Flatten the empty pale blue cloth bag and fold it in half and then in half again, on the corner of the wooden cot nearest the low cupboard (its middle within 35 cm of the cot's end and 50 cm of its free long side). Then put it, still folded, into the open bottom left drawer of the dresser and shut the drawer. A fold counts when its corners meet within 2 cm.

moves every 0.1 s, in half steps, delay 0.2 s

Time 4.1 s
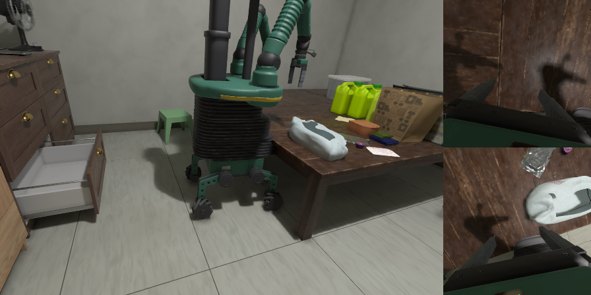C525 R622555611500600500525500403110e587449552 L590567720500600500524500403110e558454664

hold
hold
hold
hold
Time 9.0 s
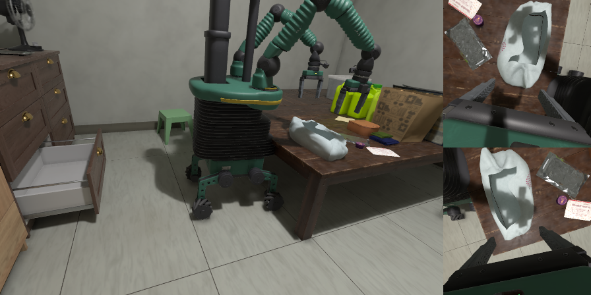C525 R660571515497599510596500528110e598458513 L639571588503599490404500472110e581460629

R498544500e504546500 L498544500e504546500
R498538500e502544500 L498540500e502544500
R498538500e502544500 L498538500e502544500
R498536500e500544500 L498538500e502544500
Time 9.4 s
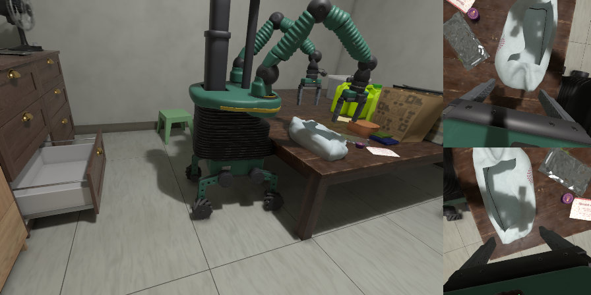C525 R660582515497599510596500528110e599468512 L639581588503599490404500472110e582470629

R498530500e498542500 L498532502e498542500
R498516502e496530502 L498518502e496530500
hold
hold
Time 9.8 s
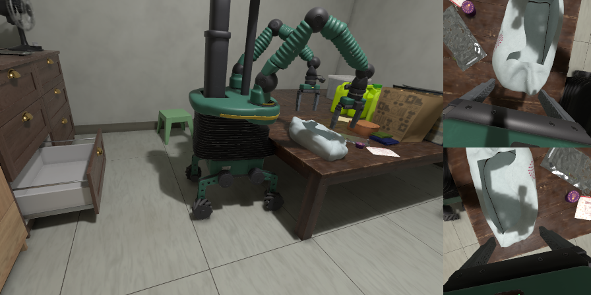C525 R660589515497599510596500528110e598476513 L639589588503599490404500472110e581478629

hold
hold
hold
R477514516500502500500 L498514460500502500500
R459534530502504500500 L499536424500506500500
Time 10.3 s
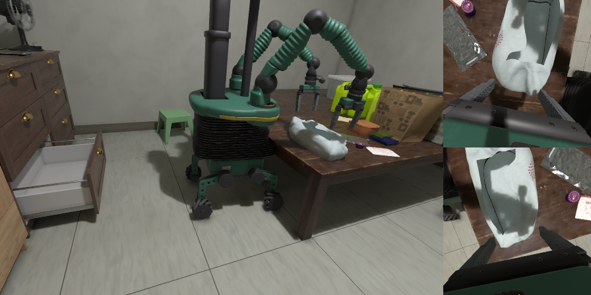C525 R660589515497599510596500528110e598476513 L639588588503599490404500472110e581478629

R462560526 L499564430
R479582514500502500500 L500584460500502498500
R491598507 L498600484
R496602504 L498604496
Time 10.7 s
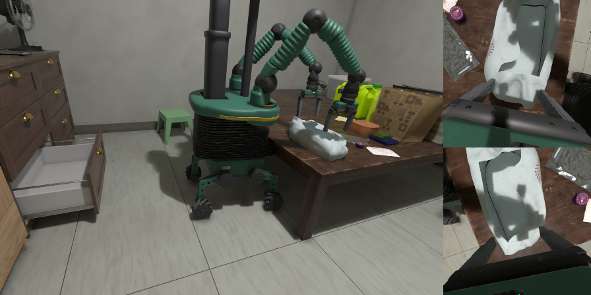C525 R654598520497599511597500526110e601478513 L639598576502600490403499475110e590485622

R498594500500500498500 L498596500
R498578500 L498578502
R498542500 L498546502
R498512500
